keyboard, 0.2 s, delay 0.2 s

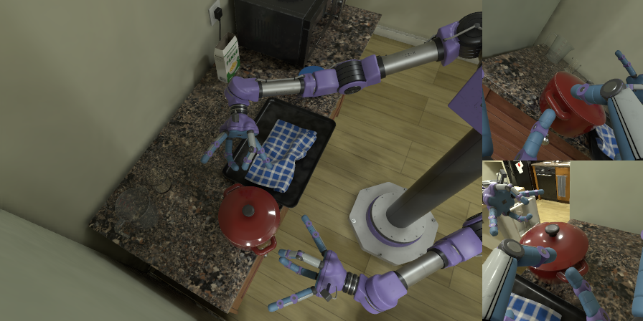R -66 944 475, -1 35 -94, -68 69 26, 26, tips 0 -26 175, 142 0 161, 0 19 173, -140 0 163. L 69 982 181, -91 13 40, -7 -99 15, 42, tips 0 31 179, 146 0 157, 0 -30 179, -146 0 158. Camera 2029, -6 88 47, 100 6 0

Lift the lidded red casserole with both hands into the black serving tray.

R> a8 f11 w5 k3 e6 l9 z21 L> a1 f8 w1 x1
